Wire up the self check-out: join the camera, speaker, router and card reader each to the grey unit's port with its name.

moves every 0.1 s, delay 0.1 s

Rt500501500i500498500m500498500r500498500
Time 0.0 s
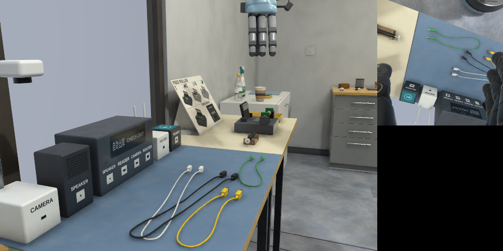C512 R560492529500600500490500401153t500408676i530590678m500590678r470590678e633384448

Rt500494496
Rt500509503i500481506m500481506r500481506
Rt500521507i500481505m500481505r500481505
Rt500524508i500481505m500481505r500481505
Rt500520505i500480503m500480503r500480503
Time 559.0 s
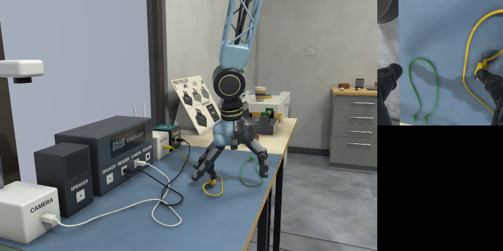C512 R536579476513597519402510518122t500425677i530620662m500571678r470621660e556403437

R494500501t500504499m500496500
Rm500496500
R499500500t500503500m500496500
Rt500503500
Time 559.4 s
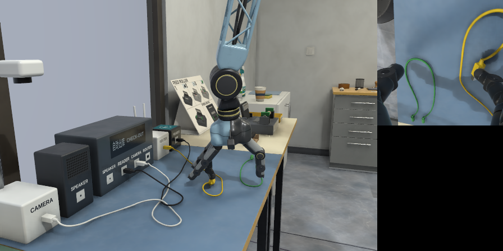C512 R534579476513597519402510518115t500429676i530623659m500567678r470622659e556404437

Rt500503500
Rt500501500m500498500r500502498
Rt500501500i500499500m500496500r500500499
Rt500502500i500502498m500501500r500503498
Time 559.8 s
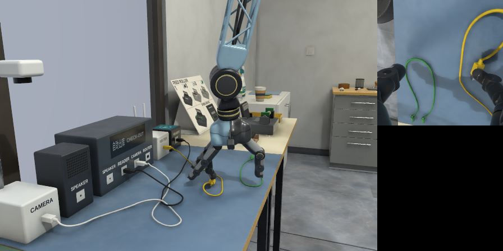C512 R534579476513597519402510518110t500431676i530623659m500564678r470622660e556404437

Ri500503497m500501500r500505496
Rr500503497
Rr500503497
Ri500503497
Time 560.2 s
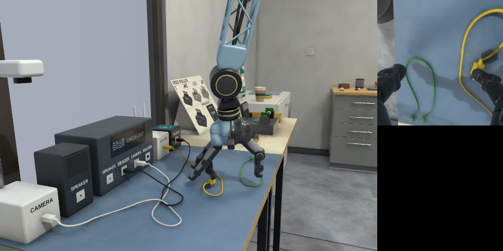C512 R534579476513597519402510518109t500432676i530622660m500564678r470623658e556404437

R498500500t500504500m500497500
R494500501500501499500t500505500m500495500
R493501501500502499500t500505500
hold
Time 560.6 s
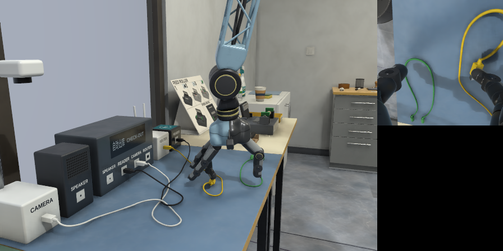C512 R532579476514597519402510518102t500436676i530621661m500561678r470625657e556405437

Rt500500501i500503497m500497500r500499501
Ri500502499m500497500r500496504
Rt500501500i500501499m500497500r500494505
Rt500501500i500504496m500501500r500501499
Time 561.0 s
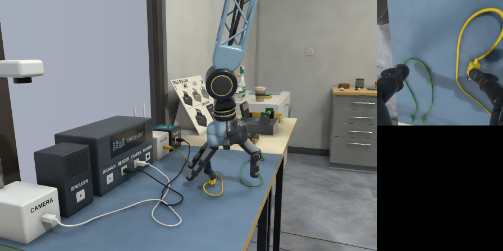C512 R532580476514597519402511519099t500436676i530621661m500558678r470623659e555405437

Rt500502499
Rt500502500i500503497m500498500
R497500501t500505500m500495500
R494500501
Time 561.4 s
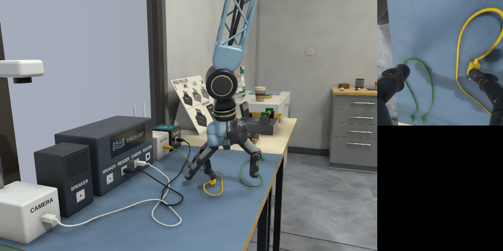C512 R532580476514597519402511519096t500438676i530624657m500558678r470624657e555405437

R495500501t500504500
Rt500503500
hold
Rt500499500m500497500r500499500
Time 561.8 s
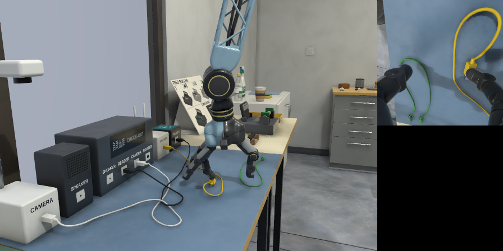C512 R530580477514597519402511519088t500443676i530624657m500554678r470625657e555405437

Rm500499500r500501500
R498500501t500502500m500497500
R496501502t500504500m500496500
R495501502
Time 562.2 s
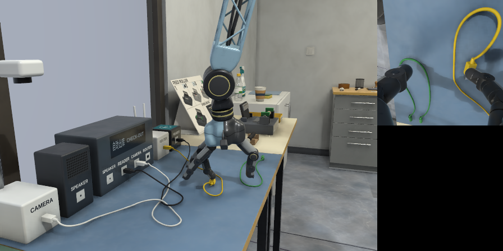C512 R530580477514597519402511519087t500442676i530624657m500552678r470625657e555405437

Rt500504500
Rt500504500
Rt500502500i500499501m500496500r500498502
Ri500496504r500496504
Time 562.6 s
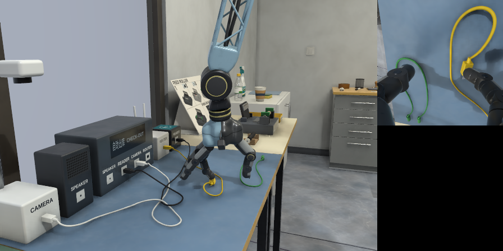C512 R529580477514597519402511519079t500447676i530624657m500549678r470625656e555406438

R500501500t500502500i500501500m500498500r500500501
R498502501t500505499i500501499m500498497r500501499
R496503502t500505498
R496502502t500502499m500499500
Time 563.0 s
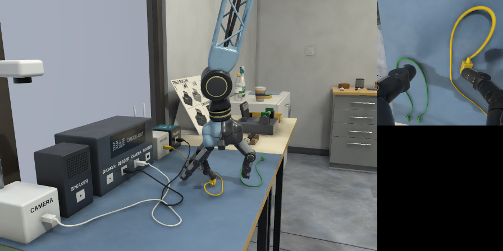C512 R528581477514597519402511519072t500450676i530623659m500545677r470623658e554407438

Rt500502500i500501499m500497498r500501499
Rt500501498i500505496m500500499r500505496
hold
Rt500501498i500504496r500503497
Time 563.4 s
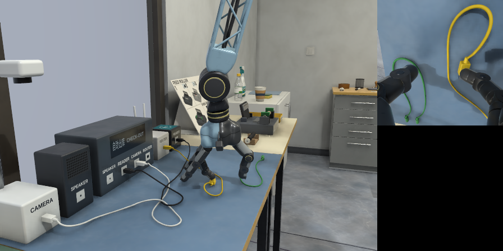C512 R528581478514597519402511519067t500453674i530622659m500543675r470623659e554407438

hold
hold
R498503501500499501500t500501498m500499498
R496505501t500502498m500499500
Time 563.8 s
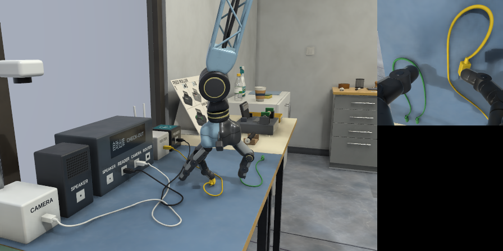C512 R527581478514597519402511519068t500453673i530625657m500544675r470624657e554407438

R497505501501500501500t500502500i500497503m500497500r500497503
Rt500502500i500495505m500497499r500495505
Ri500493506r500494505
Ri500496503r500497502
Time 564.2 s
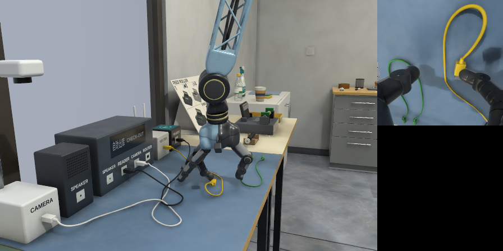C512 R526582478513597519402509519062t500456672i530622660m500541673r470621660e553408438

Ri500499501r500499501
R499502500t500500499i500498502r500497502
R497504501500499501500i500497502
R497505501500499502500t500500499i500500499r500499501
